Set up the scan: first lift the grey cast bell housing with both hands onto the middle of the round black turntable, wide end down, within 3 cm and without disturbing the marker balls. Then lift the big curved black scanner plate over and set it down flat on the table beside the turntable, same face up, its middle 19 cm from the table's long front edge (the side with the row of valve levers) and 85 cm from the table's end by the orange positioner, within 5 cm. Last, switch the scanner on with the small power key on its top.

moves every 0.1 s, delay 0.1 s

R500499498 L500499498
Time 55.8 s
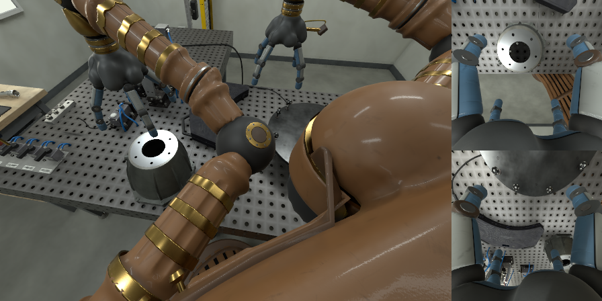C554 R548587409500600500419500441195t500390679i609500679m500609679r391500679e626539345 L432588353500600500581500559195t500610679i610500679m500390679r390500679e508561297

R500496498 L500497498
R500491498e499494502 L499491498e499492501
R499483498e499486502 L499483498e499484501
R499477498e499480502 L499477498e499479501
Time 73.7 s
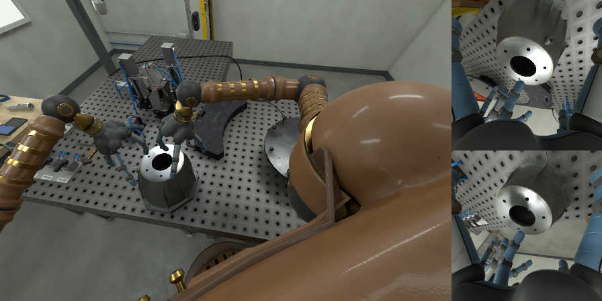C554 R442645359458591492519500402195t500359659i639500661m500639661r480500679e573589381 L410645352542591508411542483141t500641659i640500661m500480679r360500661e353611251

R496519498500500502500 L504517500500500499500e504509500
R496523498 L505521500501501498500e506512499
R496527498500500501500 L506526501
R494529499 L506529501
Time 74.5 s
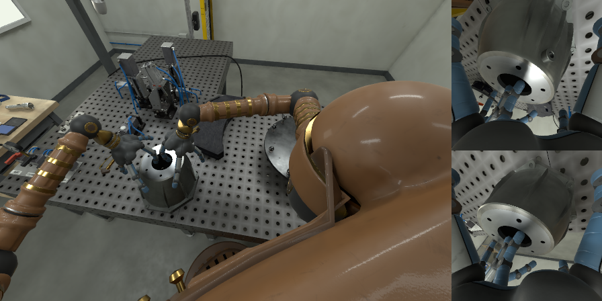C554 R438667359458591492519500402195t500359659i639500661m500639661r480500679e571601378 L414667354541591507411542483141t500641659i640500661m500480679r360500661e358620249

R502524499502500493500 L498524498500500507500
R502521498502500493500 L498519498499500507500
R502516498501500494500 L499515498499500506500
R501511498501500495500 L499511498499500506500
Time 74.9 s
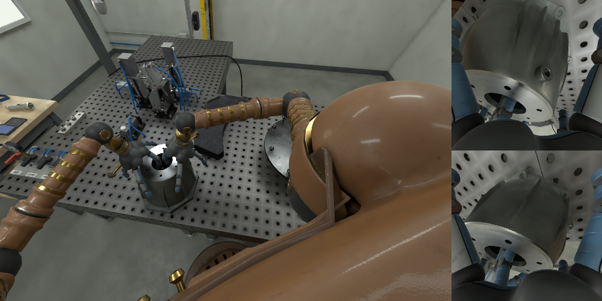C554 R440678359468595494519500402195t500359659i639500661m500639661r480500679e565603379 L413678354532595506407533483141t500641659i640500661m500480679r360500661e359622250

R501509498501500495500 L500509498499500505500
R502508498501500496500 L500508499500500504500
R501504499501500498500 L500505498
L500501498500500501500
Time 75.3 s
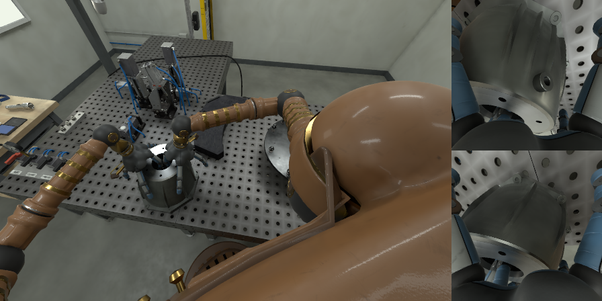C554 R440683358474596495519500402195t500359659i639500661m500639661r480500679e561603380 L412682353526596505405526483141t500641659i640500661m500480679r360500661e360622251

R500499499
hold
Lm500508499
Lm500516491r513500509
Lm500516491r516500511
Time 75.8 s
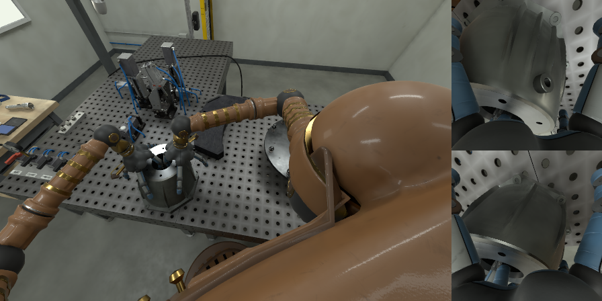C554 R440683359474596495519500402195t500359659i639500661m500639661r480500679e560603380 L412682353525597505405526483140t500641659i640500661m500481679r360500661e360622252

Lm500516490r517500510
Lm500515489r517500509
Lm500514489r517500508
Lm500514488r515500506
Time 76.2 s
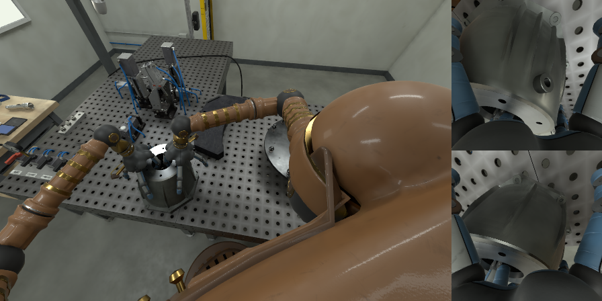C554 R440683359474596495519500402195t500359659i639500661m500639661r480500679e560603380 L412682353525597505405526483120t500641659i640500661m500501668r378500672e360622252

Lm500513488r511500504
Lm500512487r507500502
Lm500511487r508500502
Lm500509488r509500502
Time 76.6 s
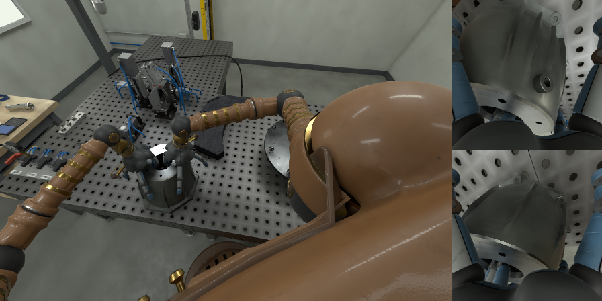C554 R440683359474596495519500402195t500359659i639500661m500639661r480500679e560603380 L412682353525597505405526483104t500641659i640500661m500517653r391500678e360622251

Lm500506490
Lm500506490
Rt500503503r508500500 Lm500506489
Rt500521515r516500491 Lm500506488
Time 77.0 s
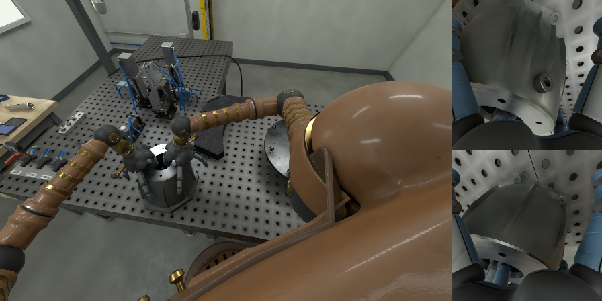C554 R440683359474596495519500402195t500359659i639500661m500639661r480500679e560603380 L412682353525597505405526482096t500641659i640500661m500525641r392501678e360622251

Rt500525517r516500491 Lm500506488
Rr516500491 Lm500505489
Rt500510505r515500489 Lm499504490
Rt500505502r514500489
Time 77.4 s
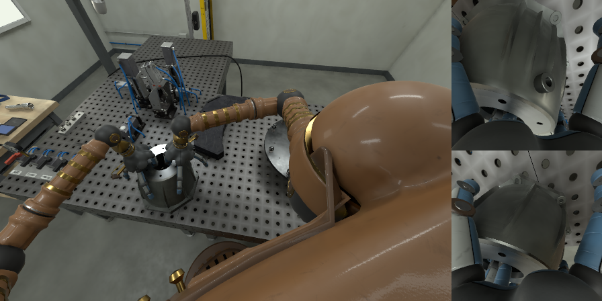C554 R440683359474596495519500402195t500382675i639500661m500639661r496500671e560603380 L412682353525597505405525482093t500641659i640500661m500528633r392501677e360622251

Rt500505501r514500488
Rt500508502r513500488
Rt500510502r512500487
Rt500511502r512500487
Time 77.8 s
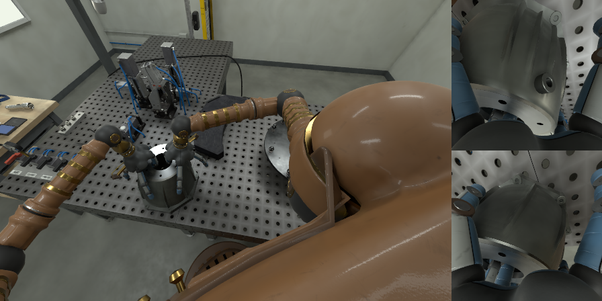C554 R440683359474596495519500402195t500390677i639500661m500639661r513500658e560603380 L412683353524597505405525482093t500641659i640500661m499528630r392501677e360622251

Rt500512501r508500489
Rt500512501r508500488
Rt500514501r509500486
R501498497t500519501r509499485
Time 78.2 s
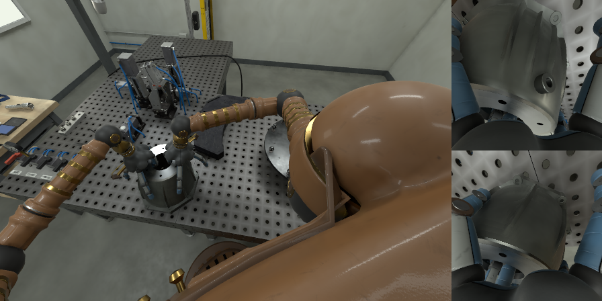C554 R440683359474596496519501402195t500398678i639500661m500639661r523501645e560603380 L413683353524597505405525482093t500641659i640500661m499528630r392501677e360622251

R501494496t500524501r509498485 L499494497
R501490496t500529501r508497485 L499490497
R501483496t500533501 L499483497
R501476495 L498475498r506499502
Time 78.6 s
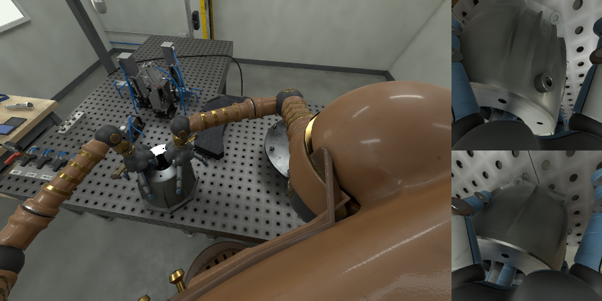C554 R440682359475597496518501402195t500403677i639500661m500639661r525502641e560602379 L413682352524597505405525482094t500641659i640500661m500528631r392501677e360622250

R501467495t500503502 L497467499500500498500r507499502
R503454494t500503503 L497462500e493481508
R505449496497497502500t500504504 L498450500499499498500
R507450498 L501448501
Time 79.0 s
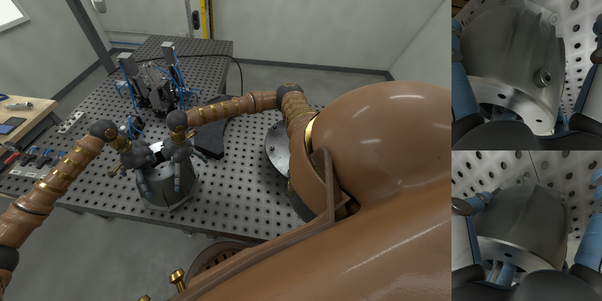C554 R441672358476597498517502401195t500402678i639500661m500639661r523501641e559596381 L414673352524597505405525482095t500641659i640500661m502526634r393501678e358618251

R514454500497496503500t500513505 L509451503499499497500
R522457502497496503500t500517504 L517454503499498497500
R528459504497495503500 L524458503499497498500e504485520
R533461505497495503500 L530460502500497498500e506486521
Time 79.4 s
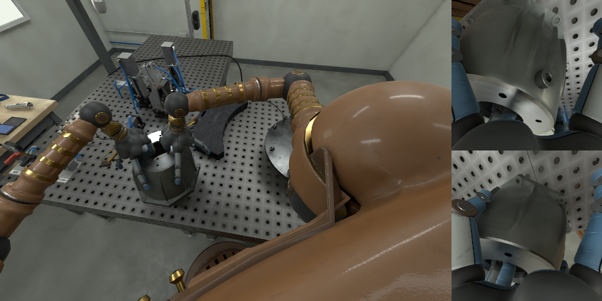C554 R446656359477597497519502402195t500400680i639500661m500639661r523500641e564586383 L419656353524597505405525480097t500641659i640500661m501524636r393501678e358611257

R536462506497495503500 L532461502500497498500e508486522
R535463506497494502500 L533461503500497497500e509485523
R533465505497495502500 L531463503500497497500e510486523
R531467503496495502500 L527466502500497497500e510489520
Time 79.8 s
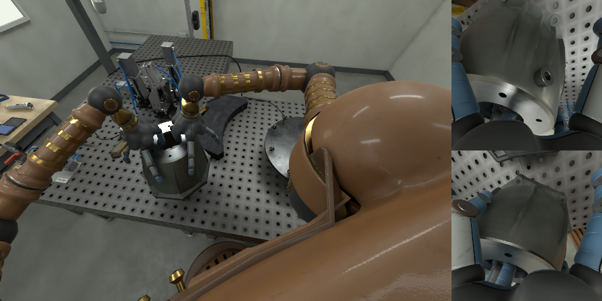C554 R459643363477597497525503403195t500402681i639500661m500639661r524501640e578578381 L433643355524597506406525475097t500641659i640500661m501524636r393502678e360605267

R528470502496495502500 L524468502500498497500e509488518
R525473501497496502500 L521470501500498497500e508488516
R522476501497497502500 L517473501500498497500e507490513
R519478501497497502500 L514476501e507492512
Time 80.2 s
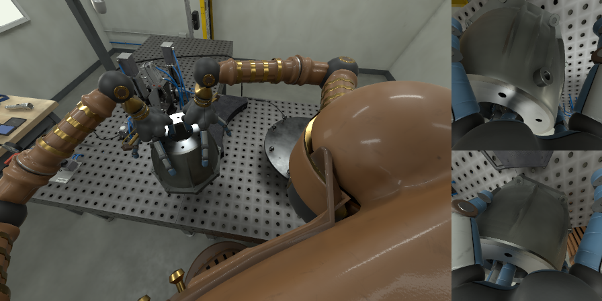C554 R471634365477597496529502404195t500402681i639500661m500639661r524501640e590573376 L445634356524597507408525471097t500641659i640500661m501524636r393502678e365600275

R517478501497496502500 L512478501500499497500e506492510
R516479500 L511479500500498497500e505494508
R511483499 L505483499e502496504
L500487498e499499500
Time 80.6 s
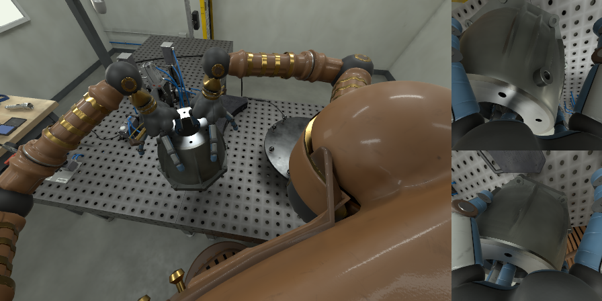C554 R478628367478597495531502405195t500402681i639500661m500639661r524501640e597569373 L452628357523597507408525468097t500641659i640500661m502524636r393502678e368597280

Le498500498
L495489499e498500498
R501491497496498503500 Le498500498
Le498500498
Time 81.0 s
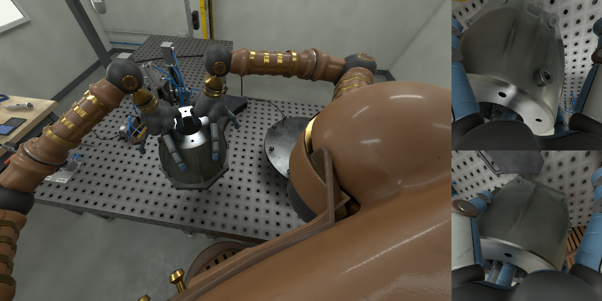C554 R478628367478597495531502405195t500402681i639500661m500639661r524501640e597569372 L452628357524597507408525468097t500641659i640500661m502524637r393502678e368596281

Le498500498
Re505498497 Le498500498
Re506485497 Le498500498
Re506477497 Le498500498
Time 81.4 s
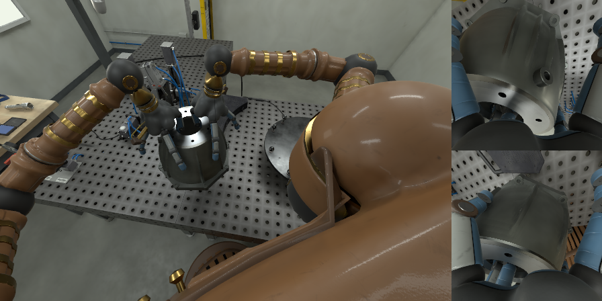C554 R478628367478597494532502405195t500402681i639500661m500639661r524501640e598568372 L452628357524597507408525468097t500641659i640500661m502524637r393502678e368597281

Re506475496 Le498499498
Re506472495
Re506472494 L497489498501500498500
Re504479495 Le498501499
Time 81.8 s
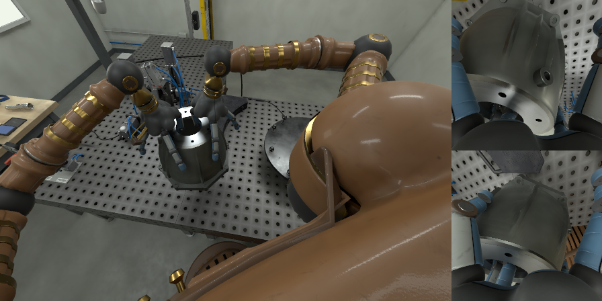C554 R478628367478597494532502405195t500402681i639500661m500639661r524501640e598554372 L452628357524597507409525468097t500641659i640500661m502524637r393502678e368597281

Re503481495 Le498500498
Re501479495 Le498499498
Re499469494 Le498500498
Re496456492 Le498500498
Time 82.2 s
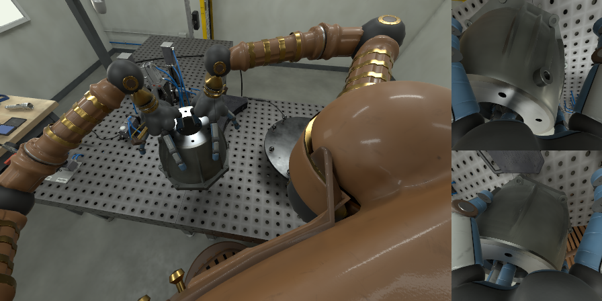C554 R478628367478597495532502405195t500402681i639500661m500639661r524501640e598546371 L453628357523597508408525468097t500641659i640500661m501524637r394502678e368597281

Re497449489 Le498500498
Re489431488 Le498500498
R503489497t500507497e493452488 L497489498e498499500
R508488498497497503500t500502495e508491492 L503488499500499497500e501500503
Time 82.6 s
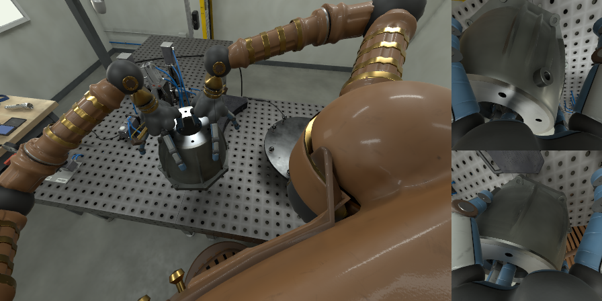C554 R478628367478597494532502405195t500402681i639500661m500639661r524501640e595532369 L452628357523597508408525468097t500641659i640500661m501524637r394502678e368597280

R516488501497496503500t500500494e524524495 L511487501500498497500e504498507
R524488505496495504500t500510497e531528491 L519487503500497498500e507497510
R530488506496494504500t500520502e532519486 L525487502500496498500e510497513
R535486506497493504500t500524506e535516480 L531485501500495497500e514498514
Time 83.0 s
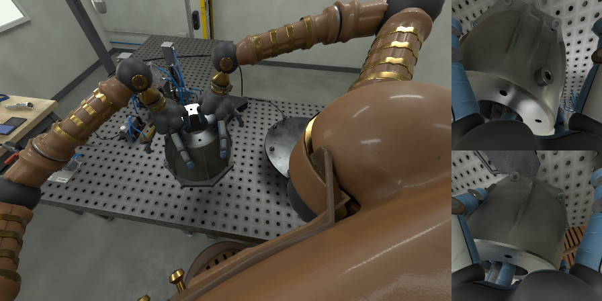C554 R486627369478597492536500407195t500396673i639500661m500639661r523500641e600530365 L460627358523597509410524465098t500641659i640500661m501524637r391501677e372596284

R539485506497493504500e538516476 L536484502500494496500e520498518
R545484508497491504500t500513507e540518472 L542484504501492496500e524495521
R550484510496490504500t500516507e540520469 L547485506501491497500e529494523
R553485511496489504500t500517506e538520469 L550486506501492497500e532494524
